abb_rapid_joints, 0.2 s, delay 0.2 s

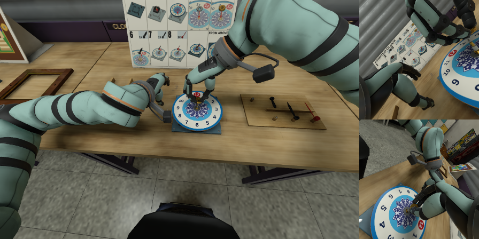R joints 100 50 -50 104 129 -90 12, 507 -10 78, -1 -3 -100, -1 100 -3, 9, tips 14 28 104, 20 48 105, 5 50 105. L joints 82 59 -50 136 63 -111 112, 561 102 39, 40 -5 -91, -91 13 -40, 60, tips 13 -3 104, 18 -75 105, 4 -75 105. Torso joints 80. Base. Camera 271 9 331, 54 8 -84, 10 -99 -4
T_ROB_R: MoveAbsJ [100.2,50.4,-50.0,103.9,129.5,-90.2,12.1], vmax, fine, tool0;
T_ROB_R: g_MoveTo 8.8;
T_ROB_R: Set_thumb [13.6,27.6,104.1];
T_ROB_R: Set_index [19.5,47.6,104.7];
T_ROB_R: Set_middle [4.9,50.3,104.9];
T_ROB_L: MoveAbsJ [81.6,58.9,-49.5,135.6,63.2,-110.9,111.6], vmax, fine, tool0;
T_ROB_L: g_MoveTo 59.6;
T_ROB_L: Set_thumb [12.7,-3.2,104.4];
T_ROB_L: Set_index [17.6,-75.5,105.1];
T_ROB_L: Set_middle [3.7,-75.3,105.0];
Set_torso [80.1];
Set_base [0.0,0.0,0.0];

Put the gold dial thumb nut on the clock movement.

T_ROB_R: MoveAbsJ [104.5,51.0,-54.9,104.9,125.8,-90.2,24.8], vmax, fine, tool0;
T_ROB_R: g_MoveTo 0.2;
T_ROB_R: Set_thumb [15.2,43.3,98.2];
T_ROB_R: Set_index [18.6,43.1,103.1];
T_ROB_R: Set_middle [5.1,42.8,101.9];
T_ROB_L: g_MoveTo 59.8;
T_ROB_L: Set_thumb [12.7,-3.2,104.3];
T_ROB_L: Set_index [18.4,-75.9,105.1];
T_ROB_L: Set_middle [3.7,-74.4,105.0];
